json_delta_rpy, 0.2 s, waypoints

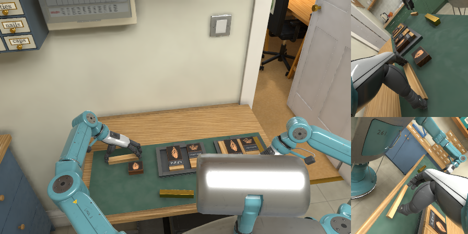R 397 -182 954, 0 -1 -100, -7 100 -1, 64, tips 15 7 124, 21 86 125, 4 86 126. L 623 287 910, 1 -1 -100, -4 100 -1, 96, tips 16 18 120, 21 -112 121, 4 -111 123. Camera -155 171 1729, 77 -10 -63, -15 -99 -3

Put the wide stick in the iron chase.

{"right": {"position": {"x": 0.2, "y": 0.7, "z": 1.0}, "thumb": {"thumb_x": -0.1, "thumb_y": 0.4, "thumb_z": 0.0}, "index": {"index_x": 0.0, "index_y": -0.2, "index_z": 0.0}, "middle": {"middle_x": 0.0, "middle_y": -0.2, "middle_z": 0.0}}, "left": {"position": {"x": 0.5, "y": 0.0, "z": 5.7}, "rotation": {"roll": 0.1, "pitch": -0.1, "yaw": 0.0}, "thumb": {"thumb_x": -1.1, "thumb_y": -9.1, "thumb_z": 2.0}, "index": {"index_x": -0.1, "index_y": 12.8, "index_z": 4.2}, "middle": {"middle_x": 0.0, "middle_y": 6.7, "middle_z": 1.2}}}
